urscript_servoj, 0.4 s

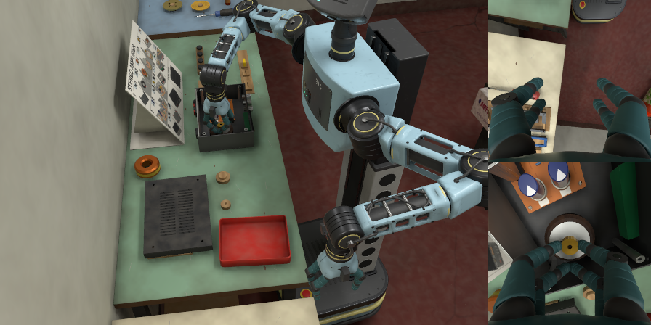R joints 55 71 -72 129 71 -85 -91, 355 -246 890, 0 0 -100, -85 52 0, 20, tips 18 -17 130, 19 18 131, -19 7 128, -19 -6 128. L joints 69 126 -74 129 98 -81 3, 246 479 1001, 0 0 -100, -100 2 0, 76, tips 19 46 131, 19 -46 131, -19 -46 131, -19 46 132. Torso joints 720. Base. Camera 561 986 2030, -16 -67 -73, -96 27 -4
servoj([0.9535, 1.2358, -1.2642, 2.2527, 1.2443, -1.4781, -1.5918]) # right
rq_move(210) # right
set_thumb([0.018, -0.017, 0.130]) # right
set_index([0.019, 0.018, 0.131]) # right
set_middle([-0.019, 0.007, 0.128]) # right
set_ring([-0.019, -0.006, 0.128]) # right
servoj([1.1977, 2.1993, -1.2957, 2.2595, 1.7151, -1.4106, 0.0552]) # left
rq_move(82) # left
set_thumb([0.019, 0.046, 0.131]) # left
set_index([0.019, -0.046, 0.131]) # left
set_middle([-0.019, -0.046, 0.131]) # left
set_ring([-0.019, 0.046, 0.132]) # left
set_torso([0.720])
set_base([0.000, 0.000, 0.0000])

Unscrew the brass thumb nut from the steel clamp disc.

servoj([0.9756, 1.2852, -1.3154, 2.3227, 1.2355, -1.4475, -2.6189]) # right
rq_move(245) # right
set_thumb([0.018, -0.009, 0.128]) # right
set_index([0.021, 0.004, 0.126]) # right
set_middle([-0.019, 0.003, 0.126]) # right
set_ring([-0.019, -0.003, 0.127]) # right
servoj([1.1980, 2.1989, -1.2951, 2.2586, 1.7156, -1.4113, 0.0548]) # left
rq_move(83) # left
set_thumb([0.019, 0.046, 0.130]) # left
set_middle([-0.019, -0.046, 0.130]) # left
set_base([0.000, 0.000, 0.0002])
